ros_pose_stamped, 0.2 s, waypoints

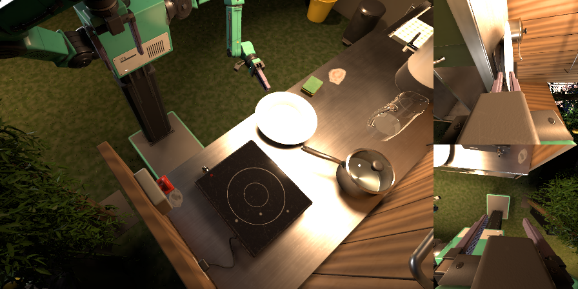R 311 -112 810, 0 0 -100, 0 -100 0, 80. L 420 412 403, 96 -23 -15, 15 -4 99, 14. Camera 842 -237 1282, -34 29 -89, 62 78 1
right_pose: {position: {x: 0.3107, y: -0.1119, z: 0.8095}, orientation: {x: 1.000, y: 0.000, z: -0.001, w: 0.001}}
right_gripper: {position: 0.0800}
left_pose: {position: {x: 0.4201, y: 0.4117, z: 0.4035}, orientation: {x: 0.599, y: 0.468, z: 0.402, w: 0.511}}
left_gripper: {position: 0.0141}

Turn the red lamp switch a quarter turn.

right_pose: {position: {x: 0.3112, y: -0.1125, z: 0.8091}, orientation: {x: 1.000, y: 0.000, z: 0.000, w: 0.000}}
left_pose: {position: {x: 0.4164, y: 0.4121, z: 0.4048}, orientation: {x: 0.598, y: 0.467, z: 0.402, w: 0.512}}
